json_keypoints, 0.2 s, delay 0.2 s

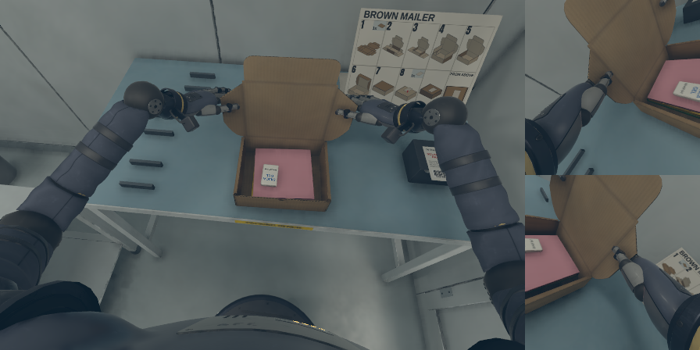R 602 -185 946, 11 15 -98, 78 59 18, 30, tips 55 104 75, 27 144 96, 4 154 102, -17 145 98, -40 122 85. L 585 191 946, 13 -15 -98, -83 52 -19, 28, tips 55 -104 74, 27 -144 96, 4 -150 106, -18 -144 97, -40 -123 85. Base. Head 7 58. Camera 119 8 1475, 52 6 -85, 12 -99 0
{"right": {"points": [588.4, -203.9, 1063.9, 582.5, -200.1, 941.5, 621.5, -170.7, 950.7], "thumb": [55.2, 103.9, 74.6], "index": [26.9, 143.6, 95.9], "middle": [4.0, 153.8, 101.7], "ring": [-17.5, 145.1, 97.6], "little": [-39.8, 122.4, 85.2]}, "left": {"points": [570.2, 208.7, 1063.5, 565.2, 203.5, 941.3, 605.6, 178.4, 950.3], "thumb": [55.1, -103.6, 74.5], "index": [26.9, -144.2, 95.9], "middle": [4.4, -149.9, 106.5], "ring": [-17.6, -144.5, 97.1], "little": [-39.5, -123.0, 85.4]}, "base": [0.0, 0.0, 0.000], "head": [0.119, 1.018]}

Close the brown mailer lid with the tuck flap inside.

{"right": {"points": [559.4, -174.0, 1066.1, 554.9, -173.0, 943.7, 600.8, -156.5, 952.2], "thumb": [55.1, 104.3, 74.5], "index": [26.7, 142.3, 97.6], "middle": [4.0, 153.9, 101.6], "ring": [-17.7, 144.3, 98.5], "little": [-39.7, 121.8, 85.6]}, "left": {"points": [544.4, 174.7, 1067.2, 540.4, 173.2, 945.0, 585.4, 161.4, 952.7], "thumb": [55.5, -104.2, 74.5], "index": [26.7, -142.3, 97.6], "middle": [4.4, -153.1, 102.2], "little": [-39.8, -124.0, 84.0]}, "base": [0.0, 0.0, -0.001]}
